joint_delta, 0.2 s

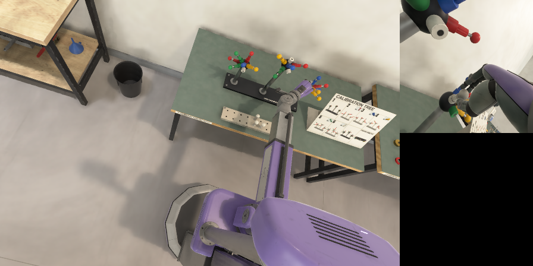R joints 2 81 154 -101 -33 96, 870 -137 991, 60 -51 -62, 58 -26 77, 21, tips 17 27 122, 25 63 123, 6 63 122, -8 29 65, -17 31 56. Torso joints 629. Base. Camera -45 424 1960, 38 -7 -92, 31 -93 20

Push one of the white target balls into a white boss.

R500500500500500500509t499495499i499507500m500508500r500500504l500500504 B500500500
